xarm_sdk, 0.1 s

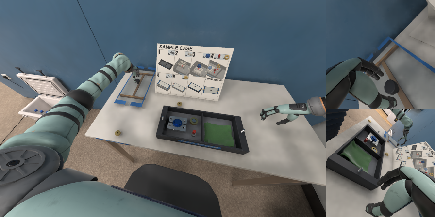R 458 -368 981, 0 1 -100, 26 97 1, 43, tips 13 12 105, 18 67 105, 3 67 105. L 672 365 916, 0 0 -100, -99 -10 0, 50, tips 13 -8 105, 18 -71 105, 3 -71 105. Base. Head 14 49. Camera 114 19 1400, 57 16 -80, 25 -97 -2
right.set_servo_cartesian([457.7, -367.5, 981.0, 179.6, 0.2, 164.8])
right.set_gripper_position(454)
right.move_thumb(12.6, 11.6, 104.6)
right.move_index(17.9, 67.1, 105.4)
right.move_middle(3.4, 67.4, 105.3)
left.set_servo_cartesian([671.9, 364.8, 916.3, 179.8, 0.0, -84.2])
left.set_gripper_position(530)
left.move_thumb(12.6, -7.9, 104.7)
left.move_index(17.7, -70.7, 105.4)
left.move_middle(3.4, -70.8, 105.1)
base.move(0.0, 0.0, 0.0)
head.move(14.3, 48.6)

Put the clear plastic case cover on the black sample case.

right.set_servo_cartesian([457.6, -367.6, 981.0, 179.6, 0.2, 164.8])
right.set_gripper_position(456)
right.move_thumb(12.3, 11.9, 104.6)
right.move_index(17.8, 67.0, 105.4)
right.move_middle(3.4, 66.7, 105.3)
left.set_servo_cartesian([672.0, 364.6, 914.0, 179.8, 0.0, -84.2])
left.set_gripper_position(528)
left.move_thumb(12.8, -8.3, 104.6)
left.move_index(17.7, -70.9, 105.4)
left.move_middle(3.5, -70.6, 105.2)
base.move(-0.1, 0.2, 0.0)
